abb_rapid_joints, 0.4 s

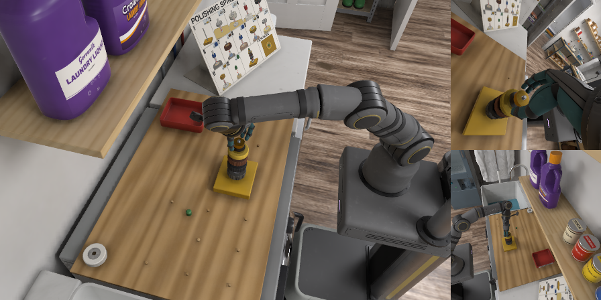R joints -33 41 -20 59 -14 106 131, 494 93 186, 1 0 -100, -44 -90 -1, 43, tips 13 11 105, 20 67 105, 5 67 106. Torso joints 540. Base. Camera 400 723 902, 13 -63 -76, -97 -23 3
MoveAbsJ [-33.2,41.2,-19.9,59.0,-14.5,106.2,130.5], vmax, fine, tool0;
g_MoveTo 42.8;
Set_thumb [12.6,11.4,104.6];
Set_index [19.9,66.7,105.2];
Set_middle [5.0,67.0,105.7];
Set_torso [539.8];
Set_base [0.0,0.0,0.0];

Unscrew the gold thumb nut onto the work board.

MoveAbsJ [-32.2,43.5,-20.2,55.5,-12.2,109.6,133.5], vmax, fine, tool0;
Set_thumb [12.7,11.2,104.6];
Set_index [19.9,66.7,105.1];
Set_middle [5.0,66.5,105.7];
